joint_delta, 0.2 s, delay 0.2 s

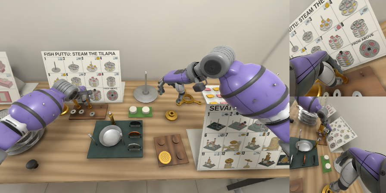R joints 52 40 -40 112 61 -76 -1, 451 -102 234, 0 0 -100, 65 76 0, 60, tips 15 10 124, 24 85 125, 7 85 125, -10 40 66. L joints 48 42 -47 75 29 -54 45, 559 322 66, 0 0 -100, -97 -26 0, 9, tips 14 -33 125, 25 -56 126, 6 -56 125, -10 -42 57. Torso joints 527. Base. Head 0 48. Camera 98 0 621, 67 0 -74, 0 -100 0

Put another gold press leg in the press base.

R500500500500500500500499i500500500r500500500 L510522509546519461494491t503487496i498509497m500505498r500499499 E500500
